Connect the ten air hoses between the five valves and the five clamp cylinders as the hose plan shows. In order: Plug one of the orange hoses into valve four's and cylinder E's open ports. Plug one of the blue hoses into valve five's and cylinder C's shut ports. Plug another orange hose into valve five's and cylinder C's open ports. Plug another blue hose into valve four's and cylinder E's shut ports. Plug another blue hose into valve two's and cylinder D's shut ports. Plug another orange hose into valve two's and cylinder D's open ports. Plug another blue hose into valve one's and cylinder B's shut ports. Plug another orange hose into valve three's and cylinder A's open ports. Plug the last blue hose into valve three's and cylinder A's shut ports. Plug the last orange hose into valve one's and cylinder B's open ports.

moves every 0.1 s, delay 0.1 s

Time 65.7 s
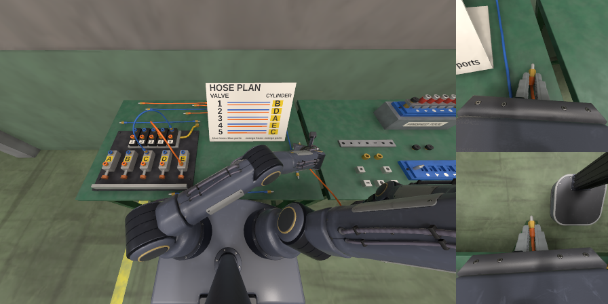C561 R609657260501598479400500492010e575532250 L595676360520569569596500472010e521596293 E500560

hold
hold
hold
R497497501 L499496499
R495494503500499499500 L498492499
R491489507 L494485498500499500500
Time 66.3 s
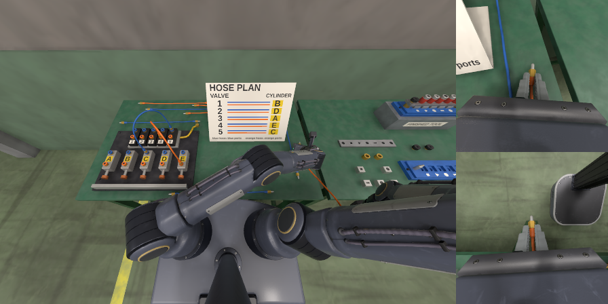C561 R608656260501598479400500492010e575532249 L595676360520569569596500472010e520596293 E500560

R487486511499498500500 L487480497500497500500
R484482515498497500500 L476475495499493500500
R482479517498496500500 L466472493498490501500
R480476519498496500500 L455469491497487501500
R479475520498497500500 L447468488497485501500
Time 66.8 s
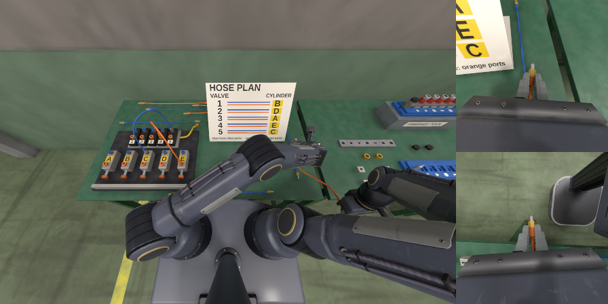C561 R601648268504597476401501486010e571532238 L585664358513571570598500482010e517583292 E500560

R479475520498497500500 L441469488496483500500
R479475520498496500500 L438469487496482500500
R479476520497496500500 L437470487496482500500
R479476520497497500500 L437469487496482501500
R479476521498496500500 L436469488496482500500
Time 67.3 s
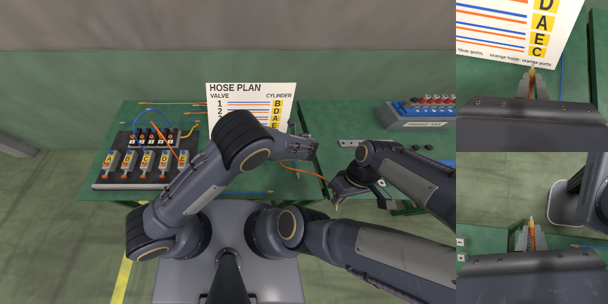C561 R591635279506596472402501480010e572534232 L554649352493575566599499512010e504559288 E500560

R479476520498496500500 L438470488496482500500
R479475521498496500500 L436469487496482499500
R479476520498497500500 L438469486496482499500
R479475520498496500500 L437469486496482499500
R478475521498496499500 L437469487496481499500
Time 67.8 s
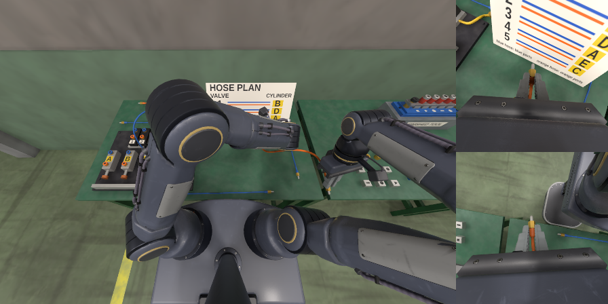C561 R581623289509595469404500473010e575534236 L523633346476579556591499541010e484541284 E500560

R475478521498495499500 L438472487495481498500
R470481522499494500500 L439475487495480497500
R464485523501492501500 L442479487494479496500
R458488524503490502500 L445483487493477495500
R449493525505488502500 L447488488493476493500
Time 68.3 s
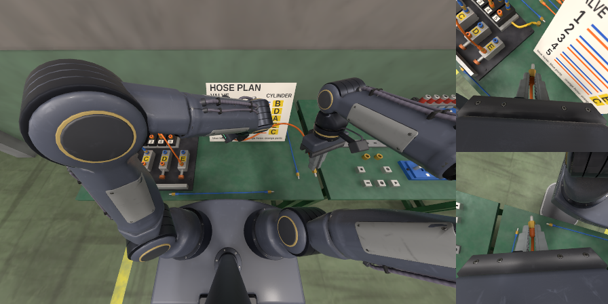C561 R566613301513594469407500462010e578533246 L493620339464585538571499570010e461532279 E500560

R444497526506487503500 L450493488493475491500
R438499527506486504500 L450495488493473490500
R439499527506486505500 L452496488494474489500
R437500528507485505500 L452496487496473488500
R438500528507485505500 L453496487497474488500
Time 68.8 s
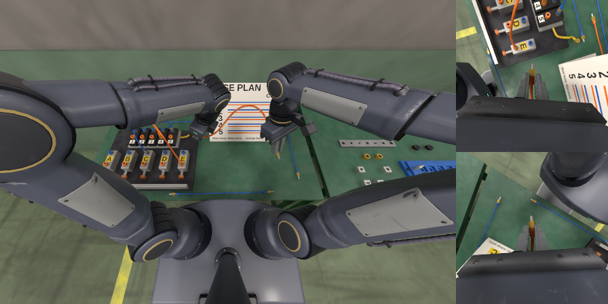C561 R536612315513597482419500441010e575532264 L468617333469594512533499594010e442529273 E500560

R436500528507484506500 L452496487497473488500
R438500528506485506500 L453496488498474488500
R439500528505485506500e468506536 L454496488500474488500
R438500528505485506500 L454496488502474488500
R438500529506485507500 L454496488503474489500
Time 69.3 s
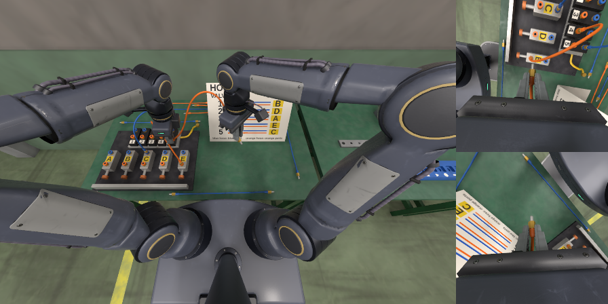C561 R504612330507600494438500421010e562534285 L443616327489599499486500599010e424531261 E500560

R439500529505485507500 L455496488503474489500
R439500529504485507500 L455496488504474489500
R440500529504485508500 L455496489506474490500e483511467
R438500529504484508500 L455496488507474490500
R440499529504485508500 L457497489508475491500
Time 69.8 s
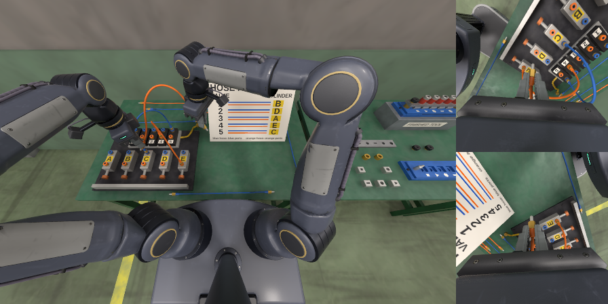C561 R472612345495600501462499408010e543542302 L420614322509599507442500581010e414535244 E500560

R440500529504485508500 L460500491509476491500
R440500530503485508500 L464505494510479491500
R443502528503486508500 L472512498511484492500
R449504526502488509500 L479519502512488493500
R456512522502489512500 L487527506513492492500
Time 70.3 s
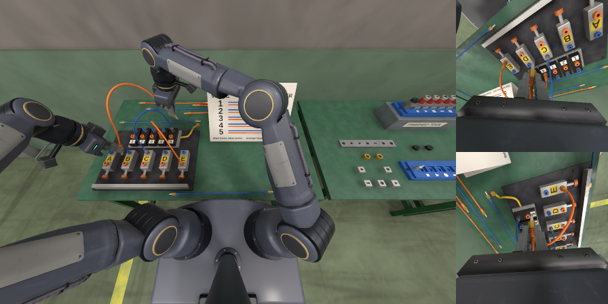C561 R441613359482598502487499401010e519559313 L401617319519594528417500555010e411540231 E500560

R463521518502490514500 L493535509515495492500e485508503
R474532514502493517500 L498538511515498492500e475514503
R482542509501496519500 L500539511514499493500e464524500
R492546504501498520500 L501536509511500494500e461530497
R499547501501499519500 L501533506509500495500e463533495
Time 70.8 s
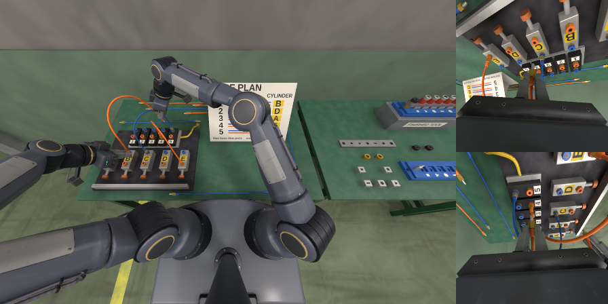C561 R424629366455590500500500400010e513573320 L398636325530580551413500549010e401546230 E500560

R503542499500500516500 L501526503507500497500
R503536499500500512500 L502522501505500498500
R503529499500500508500 L502518500504500498500
R502520499500500505500 L501513499
R502514499500500503500 L501509499
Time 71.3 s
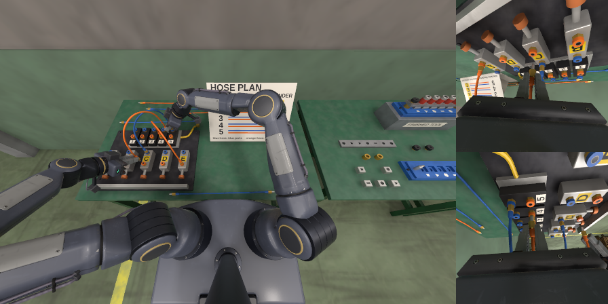C561 R424647366437577500501500400010e527580330 L398649326534573560413500549010e387560228 E500560

R502509500 L501506499501500500500
R501504500
hold
L501499499
hold
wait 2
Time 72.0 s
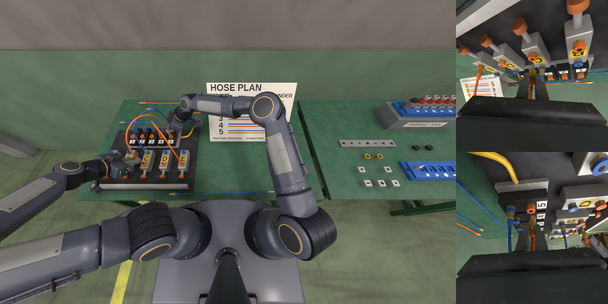C561 R424651366435576500501500400010e528583331 L398652326534572560413500549010e385563227 E500560

hold
R503499498 L502498499
R503499498500500501500
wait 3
R500500499 L502501499
R500502500 L502503499501500500500
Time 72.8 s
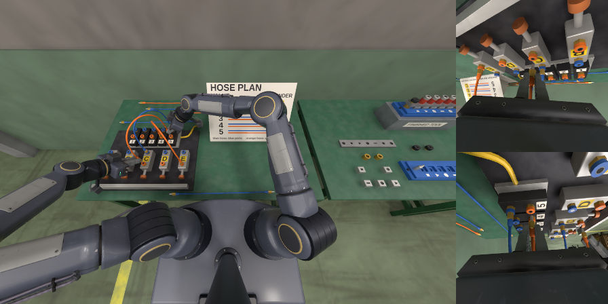C561 R425651366435576499501500400010e529583331 L398651326534572560413500549010e385563227 E500560

R501504500 L502505499
R501505500 L502506499
R501506499 L502506499
R501505499 L502505499
R501503499 L501504499
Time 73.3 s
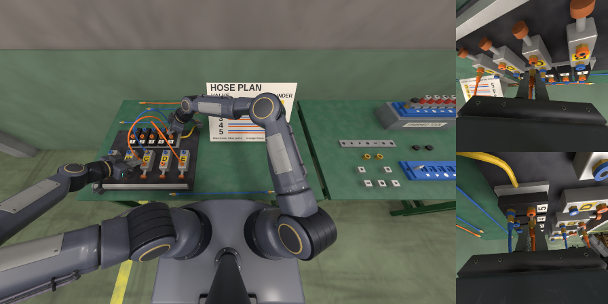C561 R424654366435576499501500400010e529584332 L399654326534572561413500549010e383566228 E500560

R501502499 L501502499
hold
hold
hold
R501502499 L501502499
R501504499 L501504499
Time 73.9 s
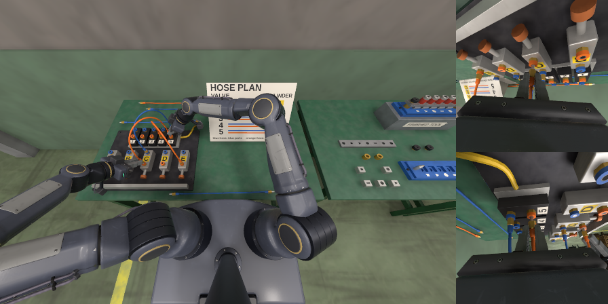C561 R424655367435576500500500400010e529585332 L399655326534571561413500549010e382567228 E500560

R501508499 L501506499
R501511499 L501508499
R501514499 L501509499
R501515499 L501511499
R501516499 L501511499
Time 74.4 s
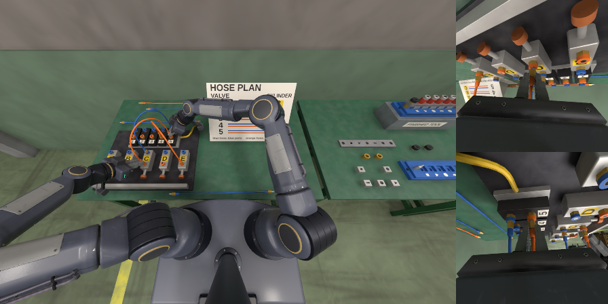C561 R424657367433574500500500400010e528587334 L398658327534570562413499549010e380569228 E500560

R501515499 L501509500498501500500
hold
R501513499500500497500 L502508499
hold
L502508499
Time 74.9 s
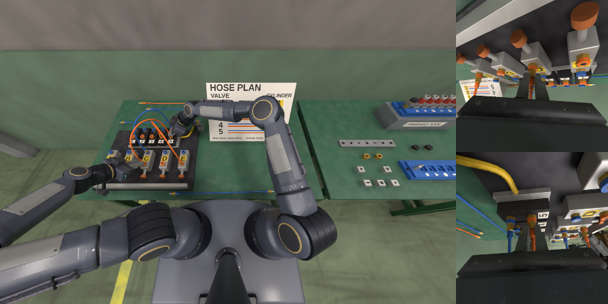C560 R424658367433574500500501400010e528588334 L398658327535570562413499550010e379571228 E500560

R501512499499500497514 L502508499498500500514
R501507499 L502505499
R501502499 L502501499
R501501499 L502501499497501501500
L502500499
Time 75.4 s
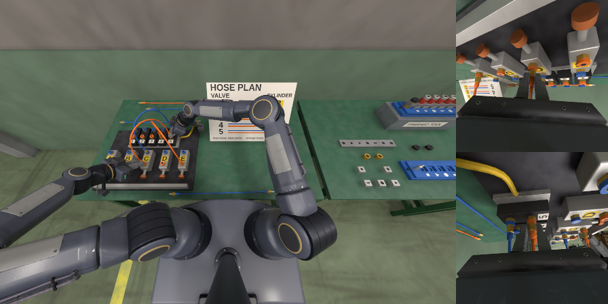C561 R424659367434575500500500400024e529587333 L398658326535570562413500549010e380570227 E500560

R504495499501500497500 L501499498498500501500
R506491499501500496500 L500496496497500502500
R509485499500500493500 L498492493495500503500
R511480499500500490500 L496488490494500504500
R511469499500500486500 L495482489492500505500
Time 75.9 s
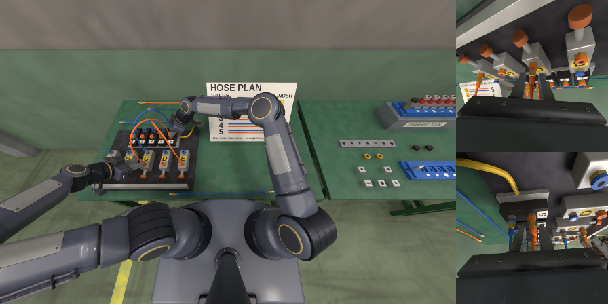C561 R427655366440580500500500400024e528583331 L398656325533575558413500550024e383565229 E500560

R510461498500500482500 L495476489490500506500
R509453497500500479500 L496470491488500507500e539454520
R509450496500502478500 L497466492487500507500e545454523
R515454494500504480500 L499463495487500507500e548460524
R522462492499507483500 L501462497487500507500e538473514
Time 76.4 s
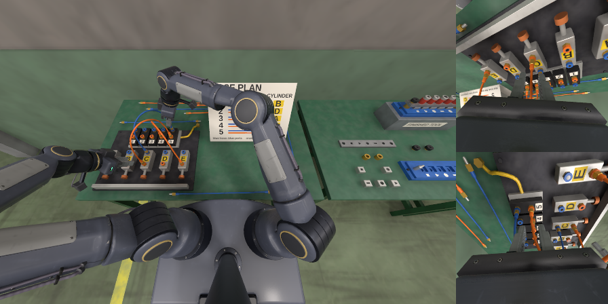C561 R431633366470595501498500400024e515572321 L395643320524588541413500550024e400545236 E500560

R534471490499510486500 L504461498486502508500e526485505
R546478488499514487500 L507459499486503509500e516492501
R558487487498517490500e537467493 L514463500487506508500
R566492486498519492500e546465492 L520468502489510508500
R570496485497520492500e548467489 L528476503491514507500
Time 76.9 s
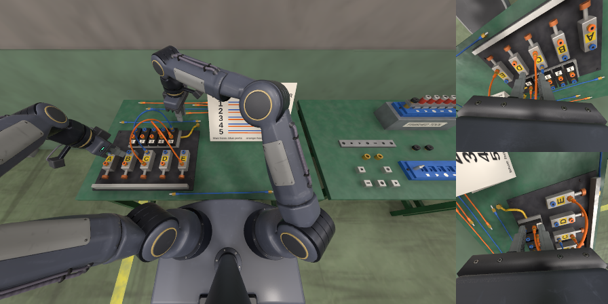C561 R453621361492600502476500403024e520560315 L399623320512598518416500555024e413536240 E500560

R570497484497521492500e544471485 L535481504492518506500
R569501484496520492500 L541486505493521506500
R568506484495519492500 L544490506494523506500
R566511485493519491500 L546492506495523506500
R564515485492518490500 L546492506496523506500
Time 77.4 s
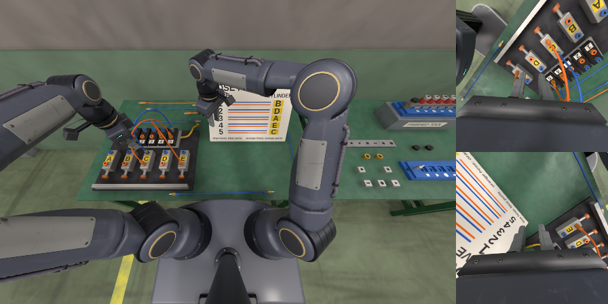C561 R488622353506600497443500418024e542546307 L418616323503600502440500580024e414535246 E500560

R564519485490518489500 L545494507497523506500
R565522484489518489500 L544497508498523506500
R564523485488518490500 L544502509498522505500
R563524485488517491518 L543508510499522504540
R564524485488517491500 L541514512500522502540
